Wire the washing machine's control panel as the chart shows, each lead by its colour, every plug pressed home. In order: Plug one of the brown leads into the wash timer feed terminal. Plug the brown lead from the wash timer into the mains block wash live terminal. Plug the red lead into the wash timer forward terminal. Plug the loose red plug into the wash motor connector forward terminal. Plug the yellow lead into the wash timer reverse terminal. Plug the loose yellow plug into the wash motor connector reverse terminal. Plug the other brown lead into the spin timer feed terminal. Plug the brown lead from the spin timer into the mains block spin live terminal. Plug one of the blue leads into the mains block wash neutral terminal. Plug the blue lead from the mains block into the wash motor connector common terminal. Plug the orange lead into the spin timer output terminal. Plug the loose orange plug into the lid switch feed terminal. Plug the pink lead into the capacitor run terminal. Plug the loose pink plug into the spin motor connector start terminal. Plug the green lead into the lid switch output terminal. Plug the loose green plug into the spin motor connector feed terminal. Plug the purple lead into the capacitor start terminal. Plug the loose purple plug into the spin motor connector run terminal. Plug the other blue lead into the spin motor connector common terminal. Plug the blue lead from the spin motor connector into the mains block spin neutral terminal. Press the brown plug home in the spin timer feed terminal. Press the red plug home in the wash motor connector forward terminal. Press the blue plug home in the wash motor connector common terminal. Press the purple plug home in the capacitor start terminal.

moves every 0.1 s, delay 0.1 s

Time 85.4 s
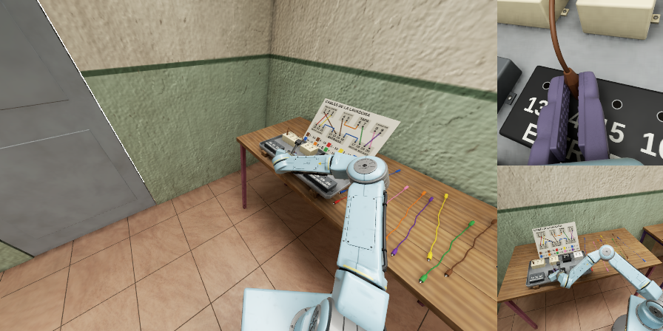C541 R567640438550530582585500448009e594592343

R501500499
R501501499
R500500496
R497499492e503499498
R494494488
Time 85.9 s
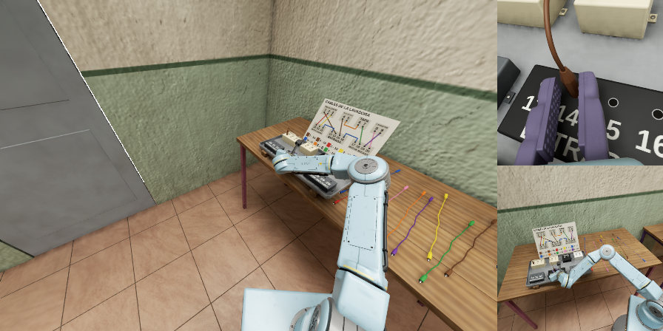C541 R567640437550530582585500448016e594591343

R491490486
R489485482
R489484482
R493489488
hold
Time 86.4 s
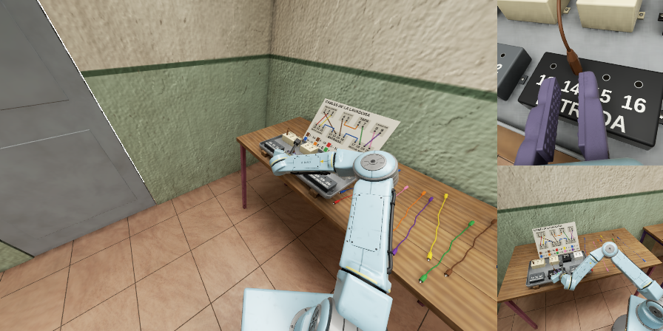C541 R562633429549530582586500448016e594585340

hold
R500500500
R501499499500500500497
R504495496497501502500
R508489492493502504500e507489489
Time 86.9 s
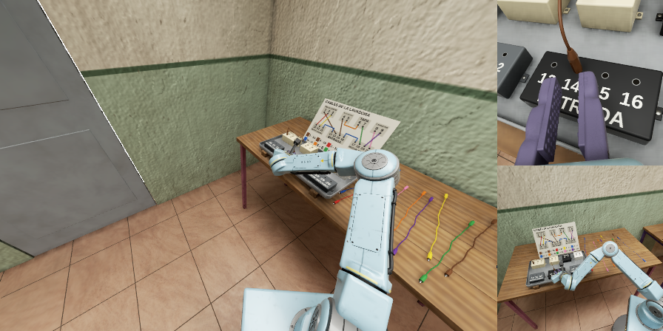C541 R562632428550531581585500448013e594583340

R513482486490504507500e511481482
R519481481487505510500e513476477
R525488477487506511500e517479476
R530499476487507512500e521487476
R532504476487507512500e522491477
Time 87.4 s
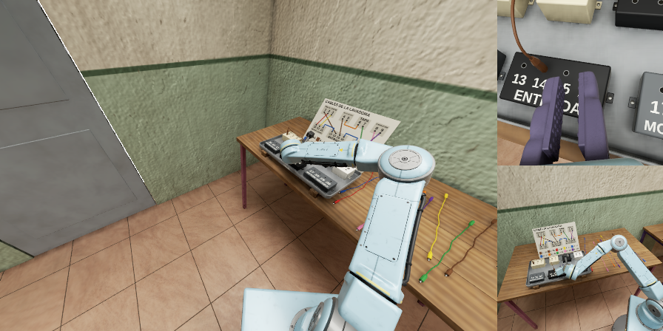C541 R572625419549554568580502441013e601573330

R532504476488508512500e522494477
R532504476488508512500e521496477
R532504476488508513500e521497477
R532503476488508513500e520498478
R532503476488508512500e518499480
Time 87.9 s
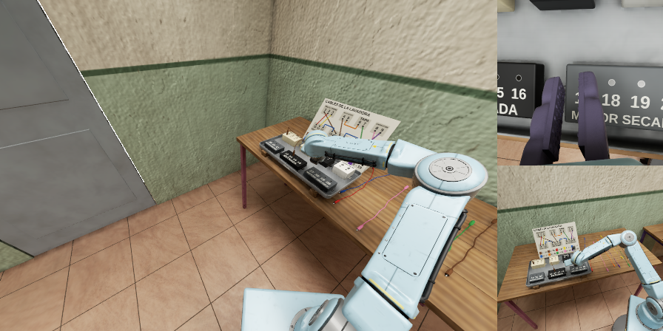C541 R590627405542578546570505429013e612570317

R531503476487507512500e517501481
R530502476487507512500e516502482
R531502475488508512500e515503482
R530504475488508512500e514504483
R530510474489508513500e516508484
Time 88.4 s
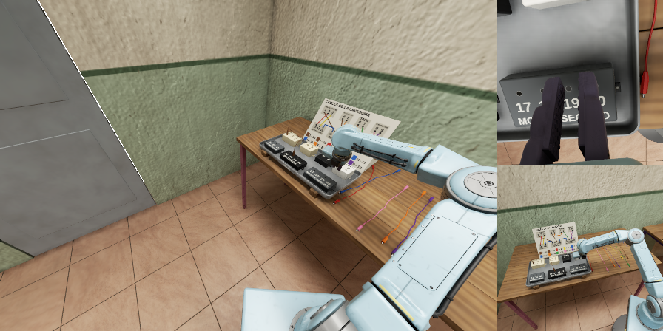C541 R607628392527594522559502419013e622570307

R529518474490508514500e519512484
R528523473491509514500e520516483
R525525474492509513500e520518484
R519526480494506510500e517519489
R512527488496504507500e513518495
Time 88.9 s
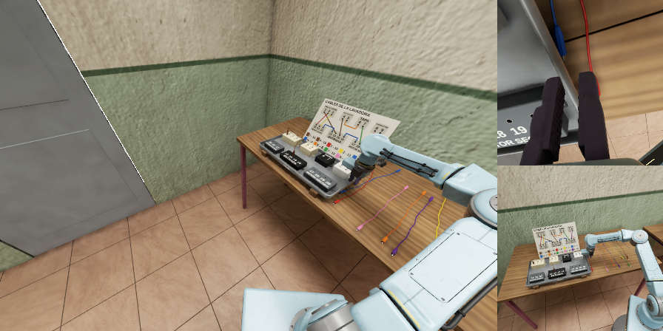C541 R621639378504600503545501411013e632578297

R505527496e508518501
R502525500e506516503
R499521501
R499515501
R500509501
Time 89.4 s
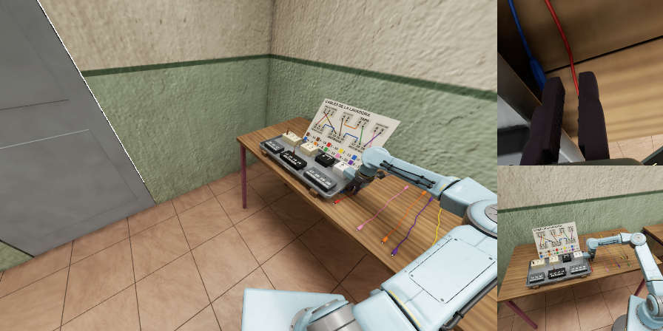C541 R623652376500600500543500410013e637586297

hold
hold
hold
R499501500
R499504500
R499507500
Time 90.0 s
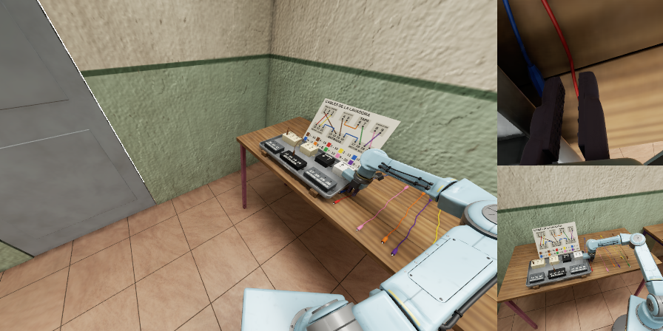C541 R623654377500600500543500410013e637587297

R500508501
R499509501
R499509501
R499507500e503507501
R500505500
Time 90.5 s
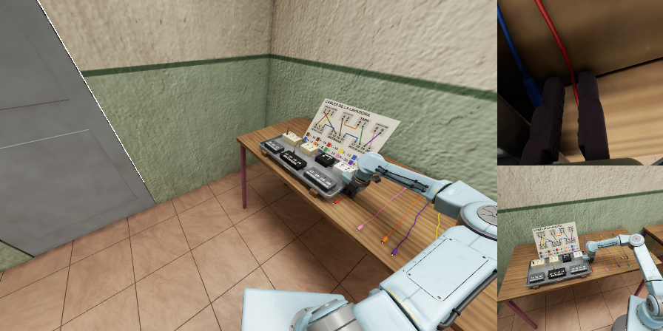C541 R623658377500600500543500410013e637590298

hold
hold
R500502501500500500487
R500502502
R500502503
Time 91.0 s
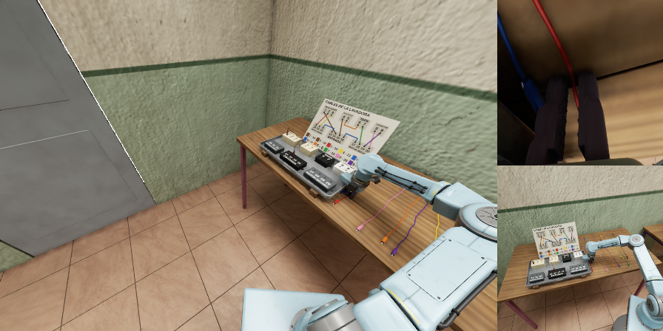C541 R622659377500600500543500410006e638591299

hold
hold
hold
R501500500
R503498499
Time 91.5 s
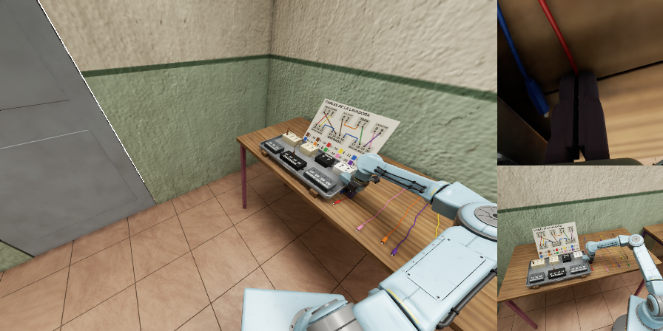C541 R622659377500600500543500410001e638591299

R508496496
R513496493
R518498491
R520499490e507505487
R521500490
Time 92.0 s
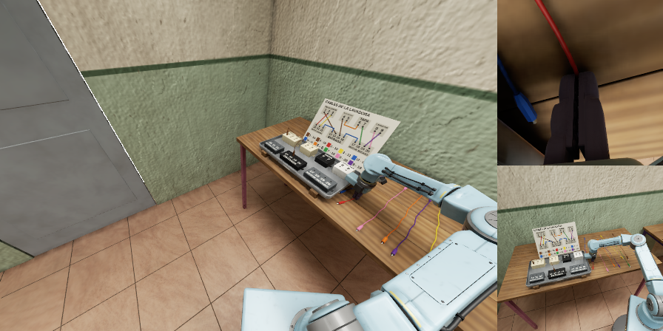C541 R629658374500600500543500410001e639590295

R521500491
R522501494
R522502495
R518501497e504507496
R512500498
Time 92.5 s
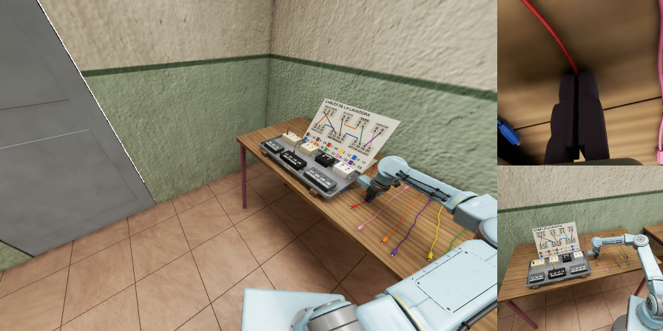C541 R640658370500600500543500410001e642593290

R507500499
hold
hold
hold
R499500500500500500515
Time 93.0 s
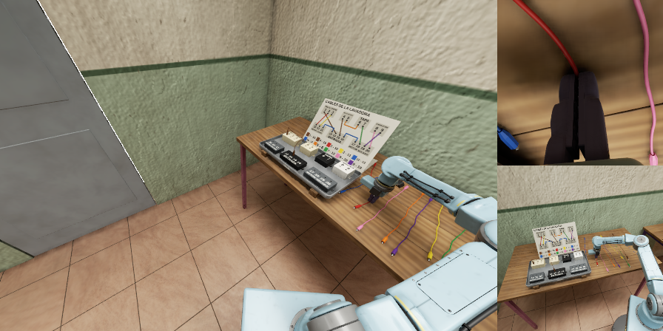C541 R643658370500600500543500410001e643594289

hold
hold
hold
R501498500
R501494500
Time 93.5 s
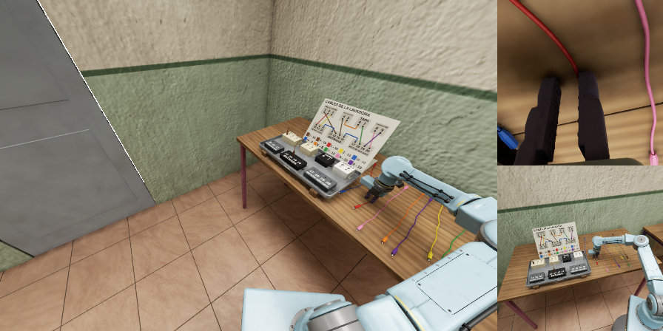C541 R643658370500600500543500410016e643594289

R499488498499501501504
R495484497499502503500
R490483495498504506500
R484485493497507509500e497491497
R480487492496509510500e498492497
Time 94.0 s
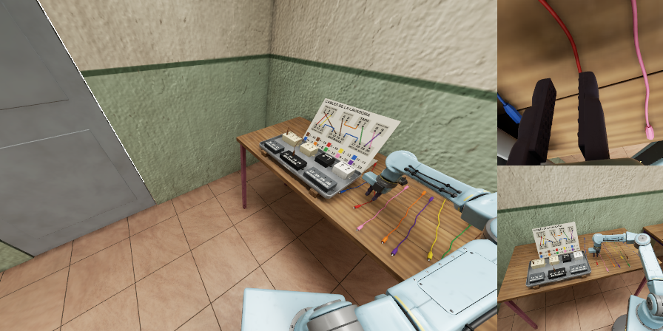C541 R640651368494600498539501408020e641589289

R478489492496510511500e498492498
R481491494496509510500e498493498
R485493496497507508500
R490495498498504506500
R495498499
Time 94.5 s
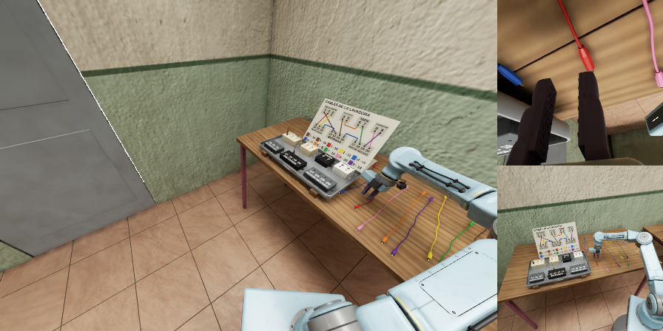C541 R630646365476597494524500403020e640585287

hold
hold
hold
R498505498500498500503
R495510496500496500503
R492516494500494501497
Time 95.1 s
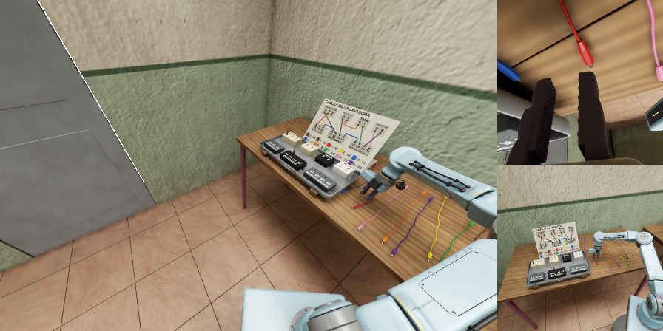C541 R629646365475597494525500403021e640585287

R490519493500493501500
R492518494500494501500e506513498
R495515496500496501500e505513499
R498512497e503509500
R499509498e502506500
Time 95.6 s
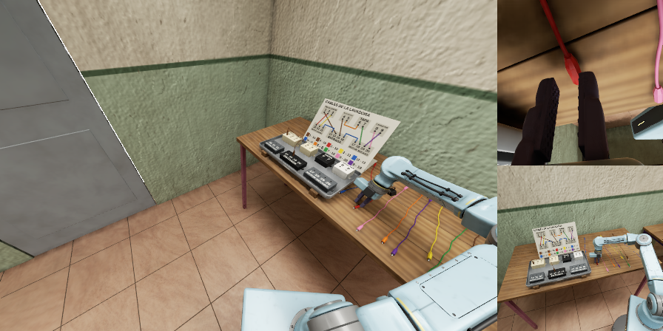C541 R625655362474596491535501406018e643591286

R500506499e502504500
R501505500e501503501
Re500502501
R500501500
hold
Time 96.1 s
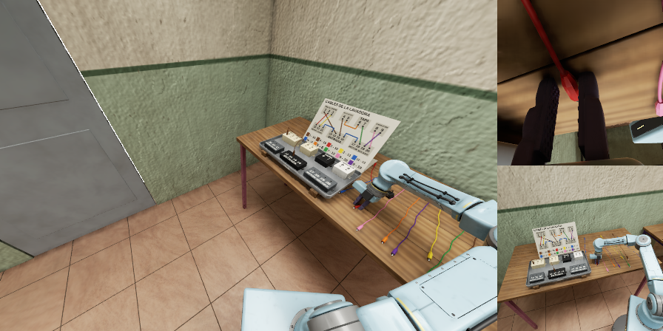C541 R625658361474596491535500406018e643593286

hold
R499500501
R499500502500500500482
R499500502
hold
hold
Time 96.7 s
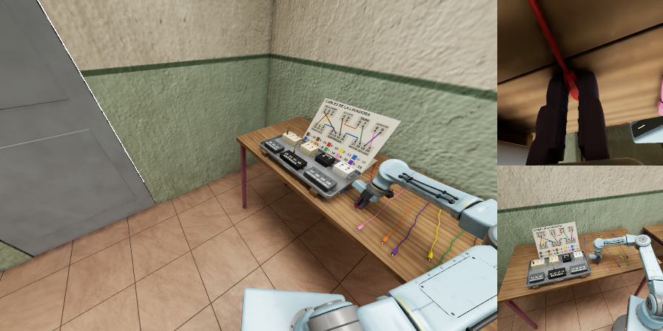C541 R624658362474596491535501406010e643593287

hold
hold
hold
hold
R500494500
R500488501
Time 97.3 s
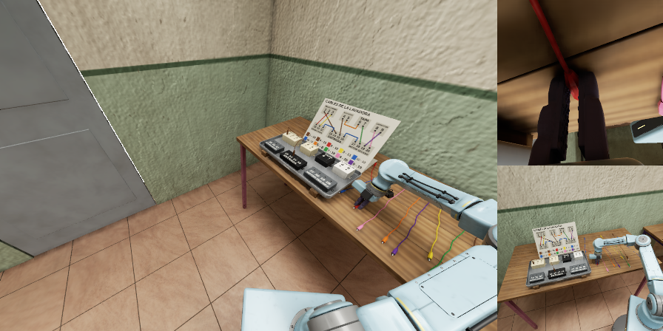C541 R624658362474596491535501406009e643593287

R501480502
R503475502500499499500e495486500
R507470503502497495500e494483498
R511468505505495491500e492479497
R513466507507494488500e491478495
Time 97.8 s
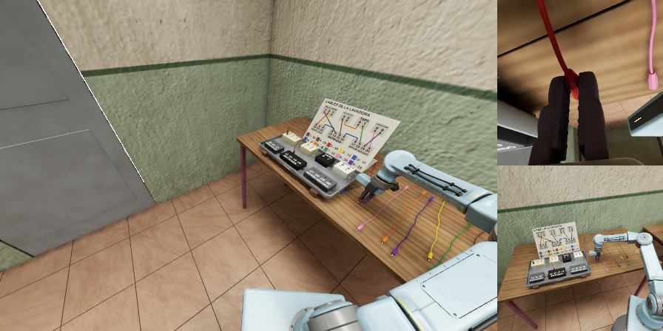C541 R626647363477597492537501407009e641586286

R514465507507494487500e491479494
R514465507507493487500e491480494
R514464507508493486500e491481493
R514464507508493486500e492483493
R514465507508493486500e493485493
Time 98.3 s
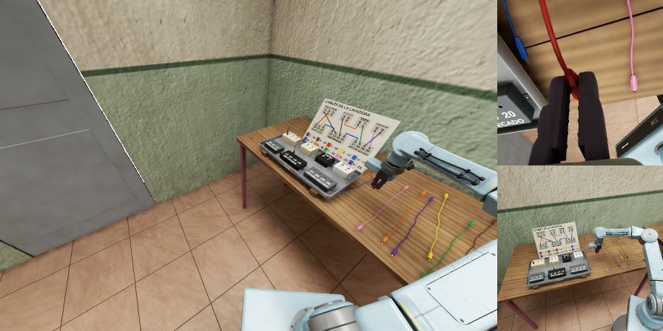C541 R634628367501600504549503413009e636574283

R515464508508493486500e494487493
R515463508508493486500e494488493
R514464507508493486500e495490492
R513465506509493486500e497492490
R510466505510493488500e499494487
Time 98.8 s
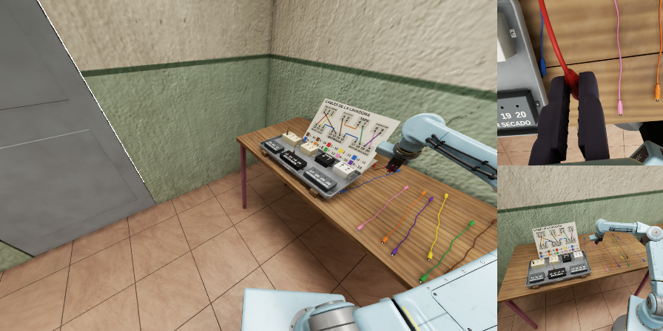C541 R641608371525595521560501420009e632568279

R508468505511494488500e501497486
R506469506512494488500e502499487
R506469506512494489500e503501488
R506469507512494489500e504503489
R506470507512494488500e504504490
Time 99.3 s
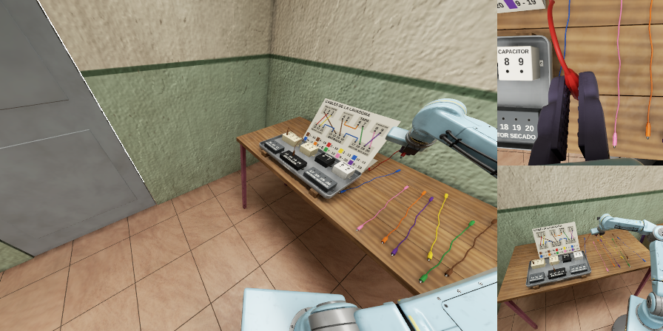C541 R646590374541580543570502429009e633566272

R506469506512493488500e505505490
R506468505512494489500e506506491
R507468505512494489500e506508493
R506468505511494489500e506509495
R502470503510494491500e506508495
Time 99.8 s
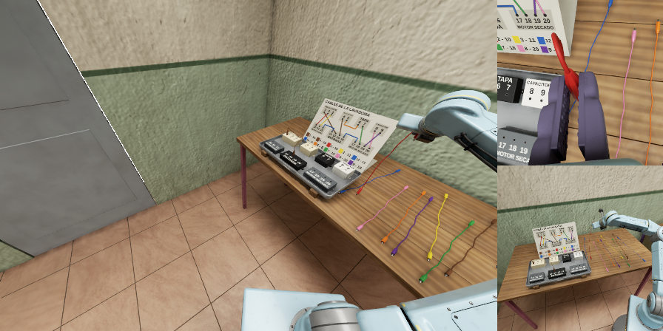C541 R649573377550558564578502438009e635569268

R496472501510493493500e505506494
R492473500509493494500e504505494
R491473499508493494500e504505495
R492473499508493495500e504505496
R492474498508494495500e503506497
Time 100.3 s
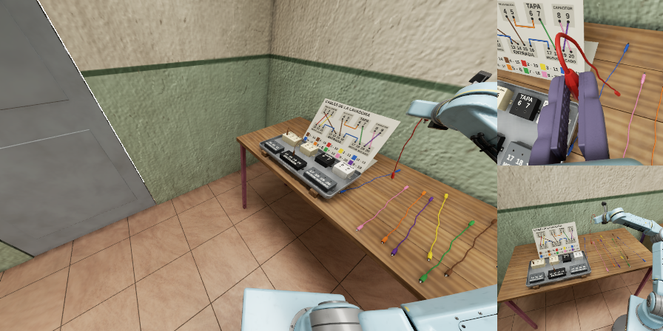C541 R647557377548539579586500448009e638572265

R493479498507495496500
R495485499505496497500
R496492501
R494498503
R492501505
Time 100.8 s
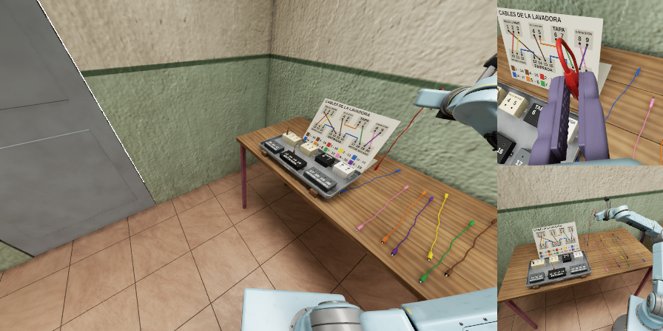C541 R644547377543528586590500456009e639573264

R491501505
R487502507
R481502510e496495510
R475503514
R472503516
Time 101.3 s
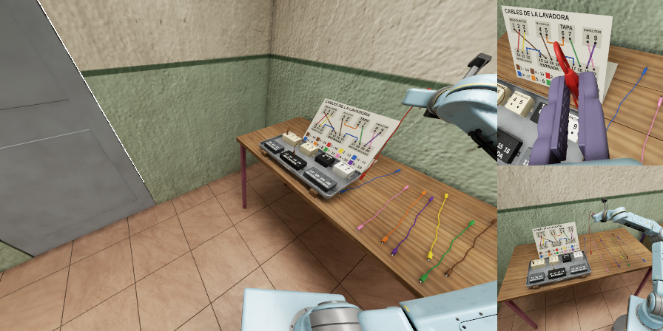C541 R637548381543528586590500456009e637571267

R468502517e489489518
R466503519
R466503520
R465502518e486487521
R467502518
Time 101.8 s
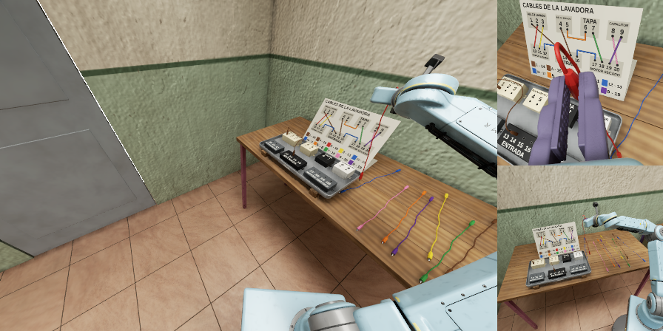C541 R620549390543528586590500455009e630564277

R471503518
R475503514
R480502511e490496514
R485501508
R489501507
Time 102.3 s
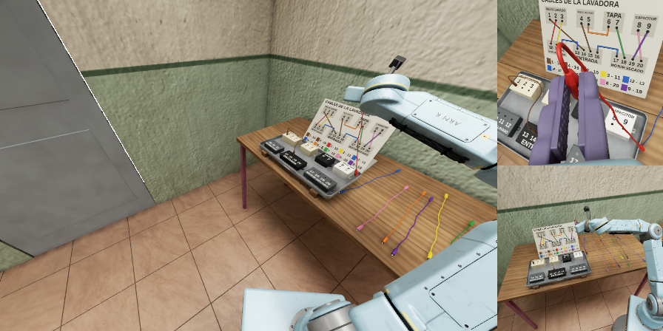C541 R605551399543527586590500455009e623559287

R491501505
R493501504
R496500502
hold
hold
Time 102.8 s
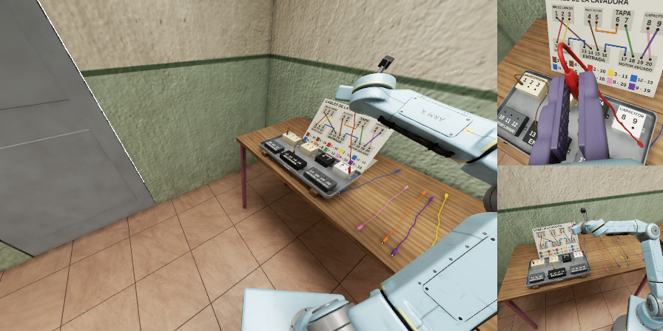C541 R600551401543528586590500456009e620558290

hold
hold
hold
hold
hold
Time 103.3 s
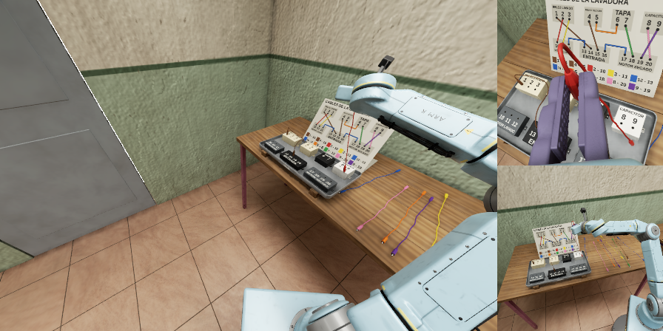C541 R600551401543528586590500456009e620558290

hold
hold
hold
hold
hold
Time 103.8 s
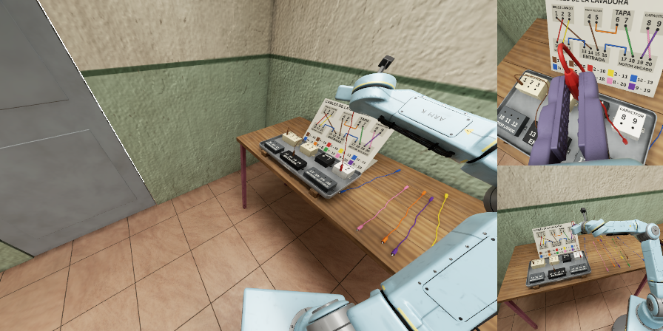C541 R600551401543528586590500456009e620558290

hold
hold
hold
hold
hold
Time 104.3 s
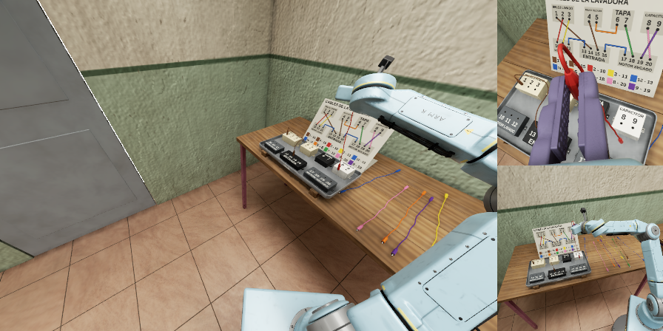C541 R600551401543528586590500456009e620558290

hold
hold
hold
hold
hold
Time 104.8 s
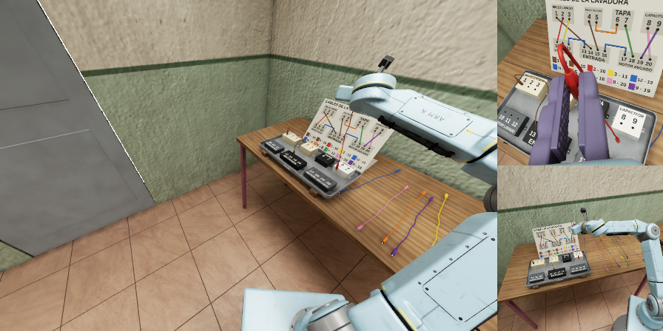C541 R600551401543528586590500456009e620558290

hold
hold
hold
hold
hold
